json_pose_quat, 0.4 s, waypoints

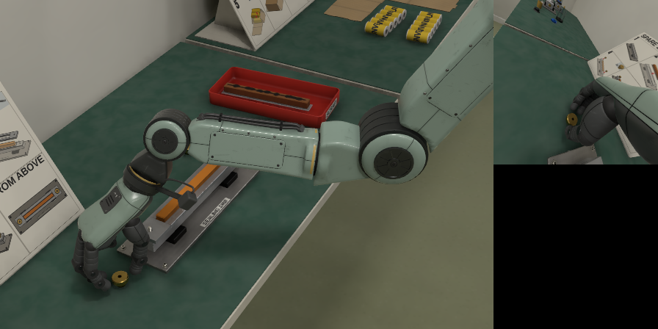R 515 490 880, 0 -1 -100, 31 95 -1, 36, tips 20 29 148, 31 84 150, 8 85 149, -13 49 80. Camera -263 871 1737, 60 -52 -61, -68 -74 -4
{"arm": {"position": [0.515, 0.490, 0.880], "rotation": [0.001, -0.156, -0.988, 0.003], "gripper": 0.036, "thumb": [0.020, 0.029, 0.148], "index": [0.031, 0.084, 0.150], "middle": [0.008, 0.085, 0.149], "ring": [-0.013, 0.049, 0.080]}}

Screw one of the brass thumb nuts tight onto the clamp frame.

{"arm": {"position": [0.514, 0.490, 0.870], "gripper": 0.033, "thumb": [0.020, 0.029, 0.149], "index": [0.031, 0.083, 0.150], "middle": [0.008, 0.084, 0.150], "ring": [-0.013, 0.048, 0.079]}}
